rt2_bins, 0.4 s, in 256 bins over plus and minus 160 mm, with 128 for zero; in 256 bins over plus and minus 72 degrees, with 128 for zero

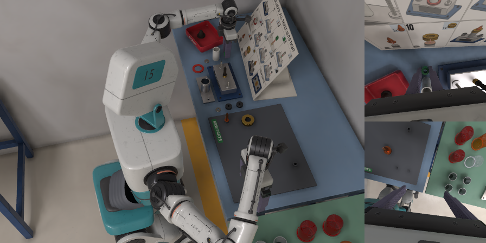R 320 -300 173, 0 0 -100, 0 -100 0, 128. L 541 455 20, -1 0 -100, -12 -99 0, 24. Base. Camera -43 -844 1425, 15 57 -81, 95 -32 -4

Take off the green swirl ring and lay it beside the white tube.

0 128 128 128 128 128 128 0 128 129 119 128 128 128 179 128 128 128
